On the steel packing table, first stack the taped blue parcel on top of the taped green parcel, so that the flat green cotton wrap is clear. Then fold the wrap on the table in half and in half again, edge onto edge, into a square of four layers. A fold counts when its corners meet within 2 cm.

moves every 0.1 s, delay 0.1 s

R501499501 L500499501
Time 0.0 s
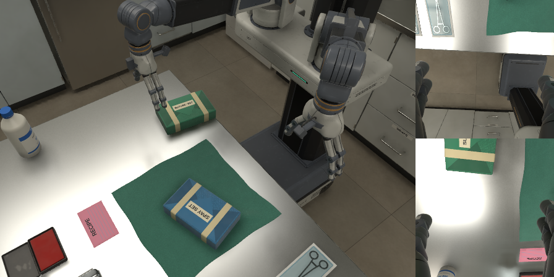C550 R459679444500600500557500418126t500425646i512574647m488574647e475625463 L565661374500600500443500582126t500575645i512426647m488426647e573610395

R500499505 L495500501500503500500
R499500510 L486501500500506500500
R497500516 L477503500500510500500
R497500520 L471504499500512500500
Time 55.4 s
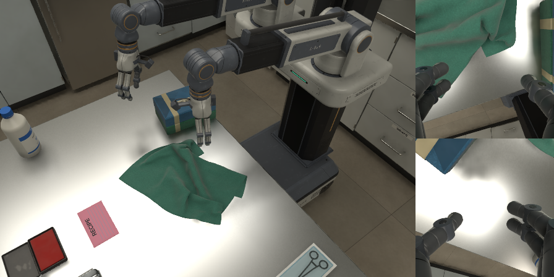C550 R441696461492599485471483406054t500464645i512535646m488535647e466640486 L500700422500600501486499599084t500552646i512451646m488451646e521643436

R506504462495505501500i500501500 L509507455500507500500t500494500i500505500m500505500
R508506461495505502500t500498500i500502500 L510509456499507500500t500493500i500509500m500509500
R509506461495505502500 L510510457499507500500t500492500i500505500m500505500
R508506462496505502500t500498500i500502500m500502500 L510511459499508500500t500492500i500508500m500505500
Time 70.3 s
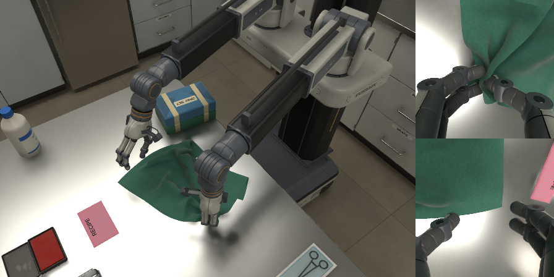C550 R448715407476591467449459425061t500460645i512538646m488538647e478660448 L508728367500600501520499598000t500507643i512492644m488493644e523666386

L500490501
hold
hold
hold
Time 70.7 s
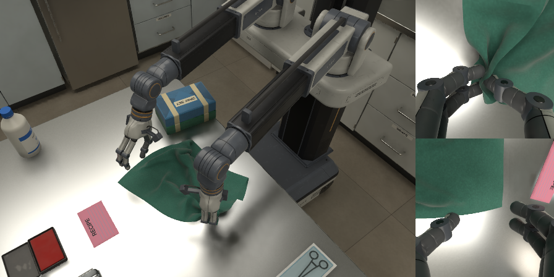C550 R448715407476591467449459425061t500460645i512538646m488538647e478660448 L508726367500600500520499598000t500507643i512492644m488493644e523664386

hold
R500502500t500499500i500501500m500501500
R500505499t500498500i500502500m500503500
R499508498
R498509498500499499500t500497500i500503500m500503500 L501498500
R498511498
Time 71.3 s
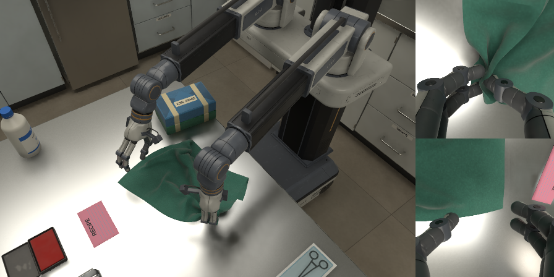C550 R447717407476591467449459425064t500459645i512539646m488540647e477662448 L508726367500600500520499598000t500507643i512492644m488493644e523664386

R498510498
R498508499
R498506499
hold
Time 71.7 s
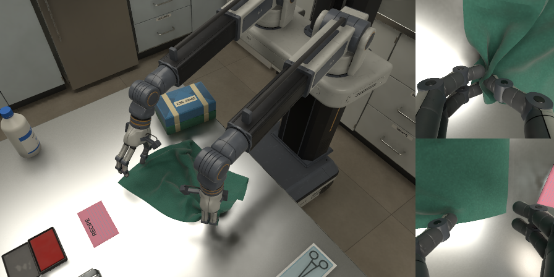C550 R446722405477591467449460424067t500457645i512541646m488541647e476665446 L508726367500600500520499598000t500507643i512492644m488493644e523664386

hold
hold
R501499501
R501500501
hold
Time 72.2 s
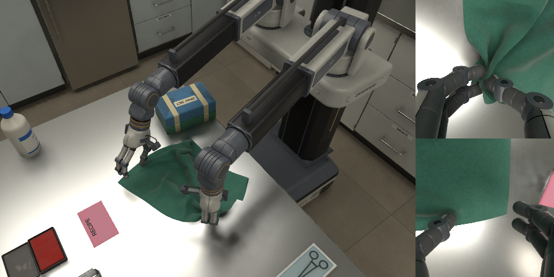C550 R446723405477591467449460424067t500457645i512541646m488541647e475666446 L508726367500600500520499598000t500507643i512492644m488493644e523664386

R500500501
R500501501
hold
R501501501
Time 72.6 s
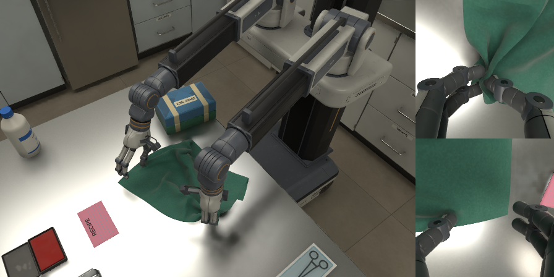C550 R446724405477591467449460424067t500457645i512541646m488542647e475667446 L508726367500600500520499598000t500507643i512492644m488493644e523664386

R503501502501500499500
R506501503502501499500
R508501504502501498500
R510500504502501498500
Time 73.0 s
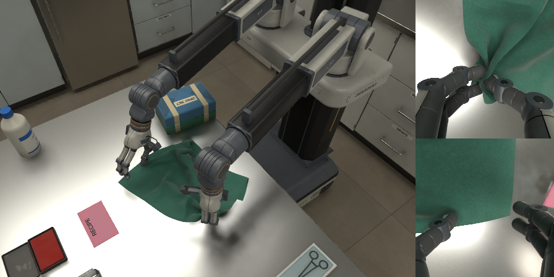C550 R447724406478592468448461424066t500459645i512541646m488542647e476667446 L508726367500600500520499598000t500507643i512492644m488493644e523664386

R511500505502501498500t500497501
R512500505503501498500
R513501506503501497500t500496501
R514501506503501496500
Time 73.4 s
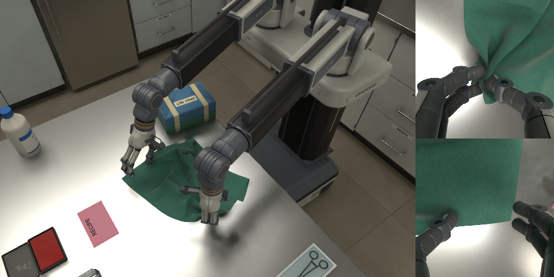C550 R451724408480594472446465423066t500458646i512541646m488542647e478666446 L508726367500600500520499598000t500507643i512492644m488493644e523664386

R514501506503502497500t500496500
R514501506504502497500
R515501506504501497500
R515500506503501496500t500497500
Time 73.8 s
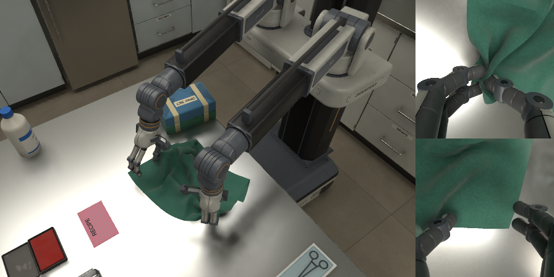C550 R456725410483596477443472423068t500457646i512541646m488542647e481666445 L508726367500600500520499598000t500507643i512492644m488493644e523664386

R515500506503502496500
R515500506504502497500
R515500507504502497500t500499500
R515500507504501497500
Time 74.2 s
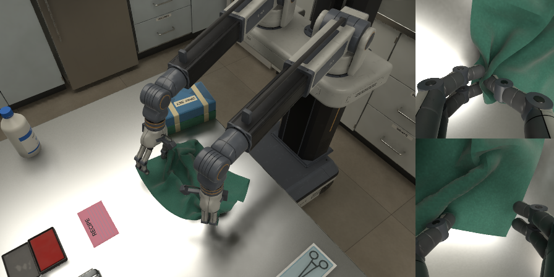C550 R462726412488598483440479423069t500455646i512541646m488542647e483665444 L508726367500600500520499598000t500507643i512492644m488493644e523664386

R513501507504501497500t500501500
R513501506503501497500
R512502506503501497500t500502500
R512502505503501497500
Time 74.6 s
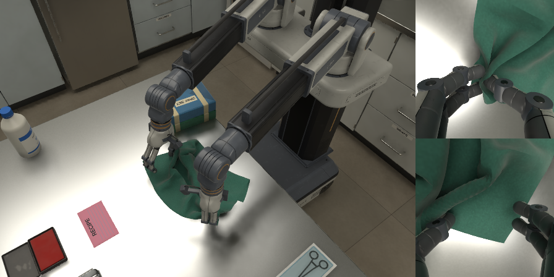C550 R467726415492599488438485423069t500455646i512541646m488542647e486665444 L508726367500600500520499598000t500507643i512492644m488493644e523664386

R511501505503502498500t500501500
R510501504503502498500
R510500504503501498500
R508500504
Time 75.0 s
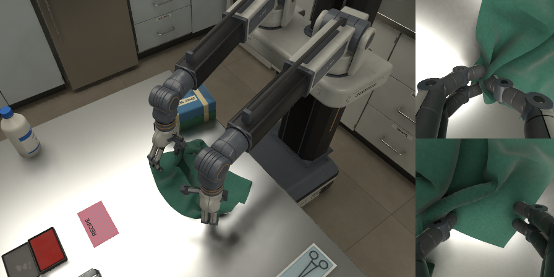C550 R472727417495600493436491424067t500458645i512541646m488542647e488666443 L508726367500600500520499598000t500507643i512492644m488493644e523664386

R505500503501500499500
hold
hold
Rt500499500
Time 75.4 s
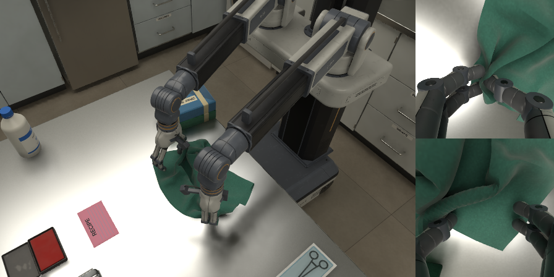C550 R474728417497600495436494423067t500458645i512541646m488542647e489666442 L508726367500600500520499598000t500507643i512492644m488493644e523664386

hold
R500499502500503501500
R499499502500507501500
R498499503500512501500
R497499505500516501500t500499500
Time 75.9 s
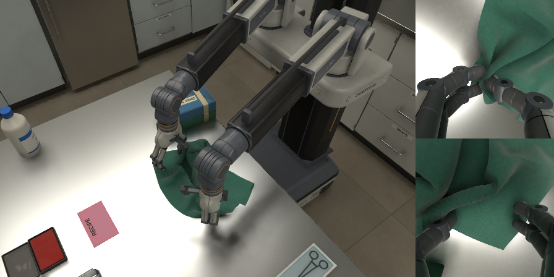C550 R473728418496600496433494426067t500457645i512541646m488542647e489666442 L508726367500600500520499598000t500507643i512492644m488493644e523664386

R496499506500518501500
R496498506500518500500
R496498506500518500500
R497499506500518500500
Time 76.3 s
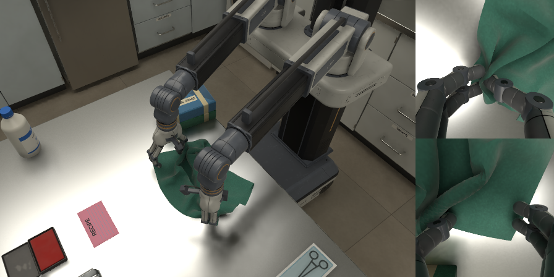C550 R472728419495600497417494444068t500457645i512541646m488542647e489666443 L508726367500600500520499598000t500507643i512492644m488493644e523664386

R498499506500516499500
R498499505500512498500
R498499503501508497500t500501500
R499500502501503497500
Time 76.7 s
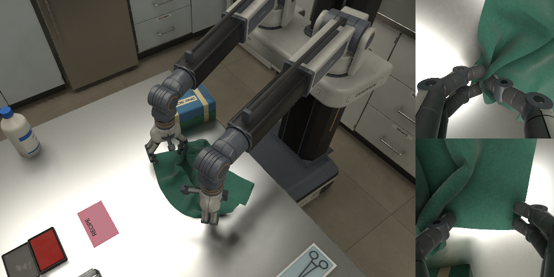C550 R470728422495600499407495464068t500457645i512541646m488542647e487666444 L508726367500600500520499598000t500507643i512492644m488493644e523664386

R500500501501501497500
hold
hold
hold
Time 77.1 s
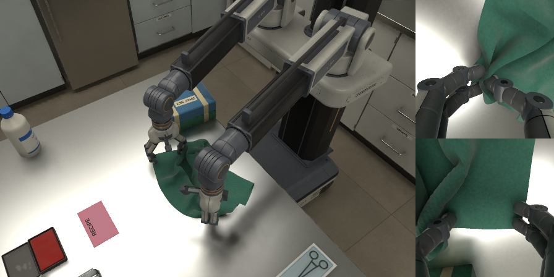C550 R470728422499600500406499467067t500457645i512541646m488542647e485666443 L508726367500600500520499598000t500507643i512492644m488493644e523664386

hold
R500500501
R500502501
R500502501
R501503501
L500499501
R501502501
Rt500499500
Rt500501500
Rt500506500i500495500m500496500
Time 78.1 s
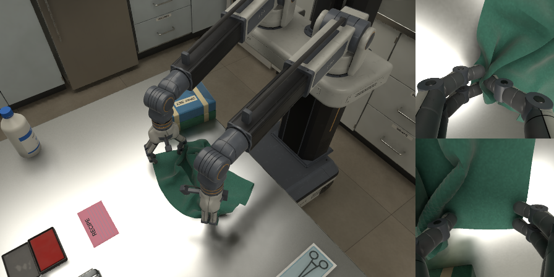C550 R470728422499600500406499467067t500457645i512542646m488542646e485666443 L508726367500600500520499598000t500507643i512492644m488493644e523664386

R500501501t500512499i500491500m500491500
Rt500515498i500488499m500488499
R500502501t500514498i500489499m500488499
Rt500511498i500490499m500489499
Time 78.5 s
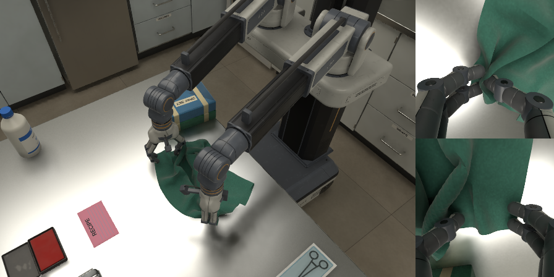C550 R470728422499600500406499467047t500469644i512533646m488534646e485666443 L508726367500600500520499598000t500507643i512492644m488493644e523664386

Rt500506500
Rt500502501
Ri500498501
R501502501t500497501i500500501m500501501
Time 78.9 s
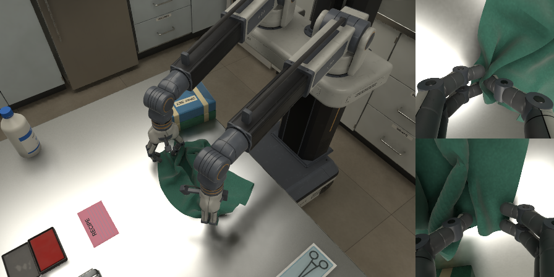C550 R470729422499600500406499467031t500477644i512525645m488525645e485667443 L508726367500600500520499598000t500507643i512492644m488493644e523664386

R501502501t500494501i500503501m500504501
Rt500492502i500505502m500505502
Rt500492502
Rt500493502i500505502m500505502
R500502501t500499501i500501501m500501501
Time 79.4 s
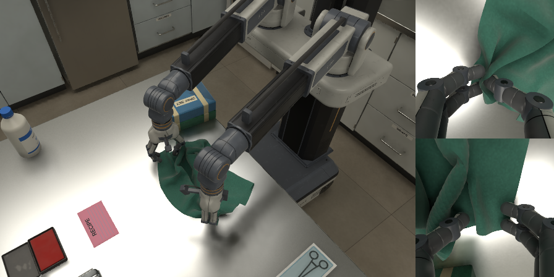C550 R470728422499600500406499467038t500472645i512527646m488527646e485666443 L508726367500600500520499598000t500507643i512492644m488493644e523664386

Rt500505499i500497499m500497499
Rt500510498i500493499m500493499
R501502501t500512497i500491498m500491498
R501501501t500511497i500491498m500491498
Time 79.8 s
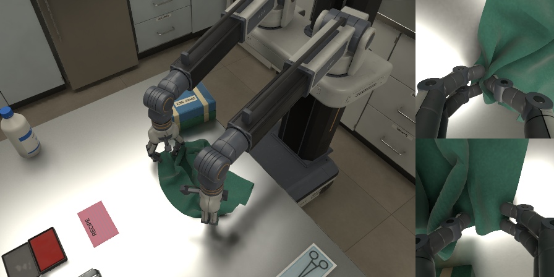C550 R470728422499600500406499467031t500476644i512524646m488524646e485666443 L508726367500600500520499598000t500507643i512492644m488493644e523664386

Rt500509498i500492499m500492499
R501501501
Rt500503500
R501501501t500500501i500499501m500499501
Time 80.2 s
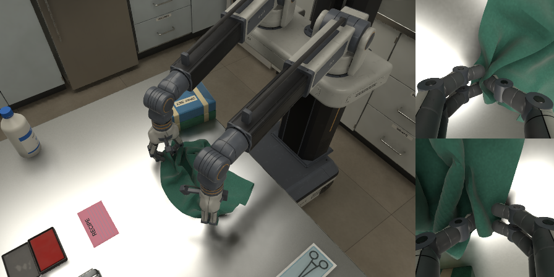C550 R470729422499600500406499467012t500487642i512515644m488515644e485667443 L508726367500600500520499598000t500507643i512492644m488493644e523664386

Rt500497502i500501501m500501501
Rt500496502i500502502m500502502
R501502501t500496502i500503502
Rt500497502i500502502
hold
R500502501t500501501i500500501m500500501
Rt500505498i500496499m500496499
R500502501t500509497i500493498m500493498
hold
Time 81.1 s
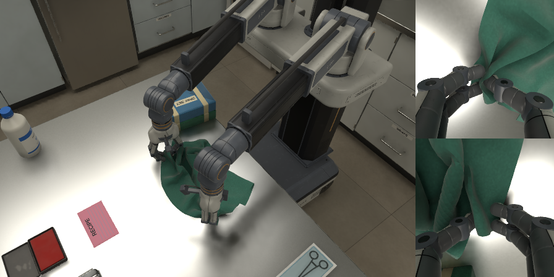C550 R470729422499600500406499467011t500486644i512514645m488514645e485667443 L508726367500600500520499598000t500507643i512492644m488493644e523664386

R501500501t500504499i500497500
Rt500501501m500499501
Rt500498502i500501502m500501502
Rt500497502i500502502m500502502
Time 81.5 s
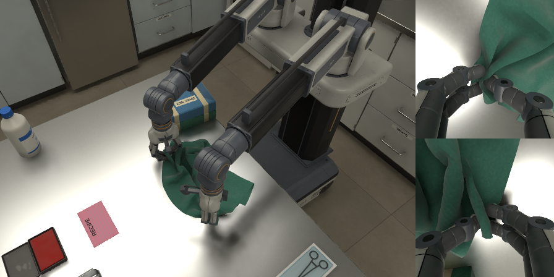C550 R470729422499600500406499467000t500492642i512508644m488509644e485667443 L508726367500600500520499598000t500507643i512492644m488493644e523664386

Rt500497502
Rt500497502
hold
Rt500501500i500499500m500499500
Rt500503499i500498500m500498500
Rt500507497i500495498m500495498
Rt500507497i500494498m500494498
Rt500507497
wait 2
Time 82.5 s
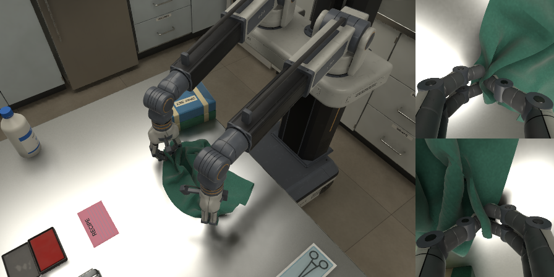C550 R470729422499600500406499467000t500493643i512507644m488507644e485667443 L508726367500600500520499598000t500507643i512492644m488493644e523664386

R500498501
R500496501
R501493501m500495498
R501490502
R501490501
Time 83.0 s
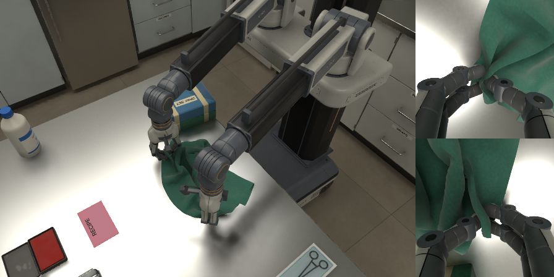C550 R470727422499600500406499467000t500493643i512507644m488507644e485666443 L508726367500600501520499598000t500507643i512492644m488493644e523664386

R500491500
R500494500
hold
hold
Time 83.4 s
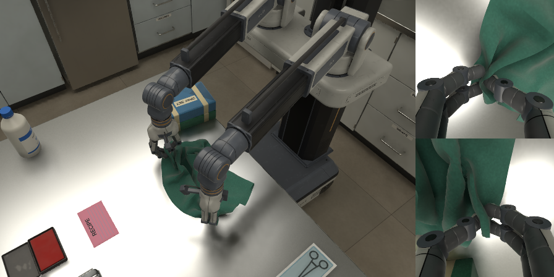C550 R470725422499600500406499467000t500493643i512507644m488507644e485663443 L508726367500600500520499598000t500507643i512492644m488493644e523664386

hold
R501495501 L501495500499502500500
R502491501 L502491499498504500500
R503488501 L503487497497506500500
R504487501499501501500 L503486496497506500500
R504485500 L503485496498507500500
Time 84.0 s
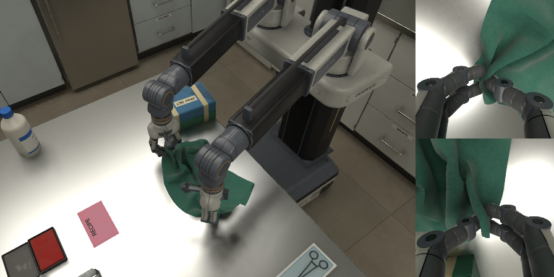C550 R470722422499600500406499467000t500493643i512507644m488507644e485661443 L509723366500600498524502597000t500507643i512492644m488493644e524662387

R504483500499501501500 L503484496498507501500
R504481500 L503482495497508501500
R505480501499502500500 L503481495496508500500
R505478501 L502481494496508500500
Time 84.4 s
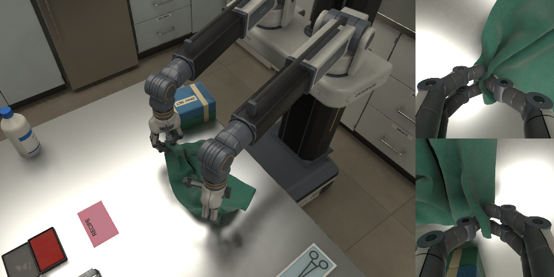C550 R472716421498600499405498468000t500493643i512507644m488507644e487656444 L510717363499600495534505594000t500507643i512492644m488493644e525657387

R505478501499501501500 L502480494497508500500
R506478501499501501500 L501479495497509500500
R506477502 L501478497497509500500
R506476503499502501500 L499477498496509501500
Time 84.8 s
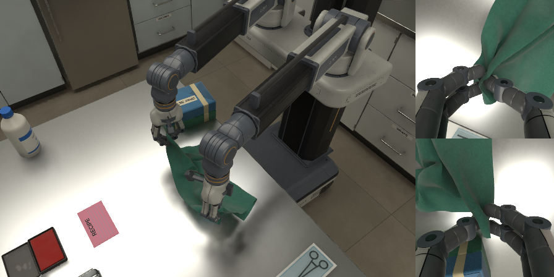C550 R474708421497600498405497470000t500493643i512507644m488507644e489649445 L510710360499600490545509589000t500507643i512492644m488493644e526651387

R505476503 L498476498496509501500
R505476503499501501500 L498476499496510500500
R505476503499501501500 L498475500496510500500
R506475504499502501500 L498476501496510500500
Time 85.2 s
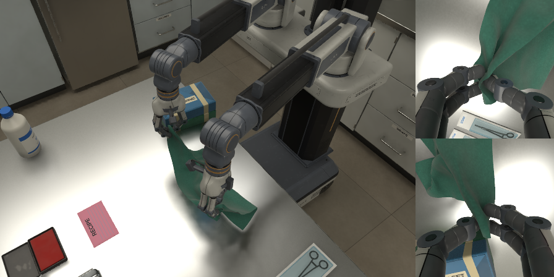C550 R476699422496600496404495472000t500493643i512507644m488507644e492641446 L509701359496599485556514582000t500507643i512492644m488493644e527643388

R507474504 L497475500496510501500
R507474504499502501500 L496474499496510501500
R506474504 L495474498496510501500
R506474504499501501500 L496474499496510500500
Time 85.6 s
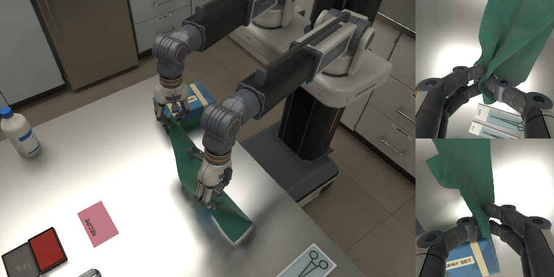C550 R478689423495600495404494474000t500493643i512507644m488507644e495633448 L508691358493598481567519572000t500507643i512493644m488493644e527636390

R506475504499501500500 L497475499496509500500
R507475505499502500500 L498475500496509500500
R508476506499502501500 L497474500496509501500
R508476506 L496474500497509501500
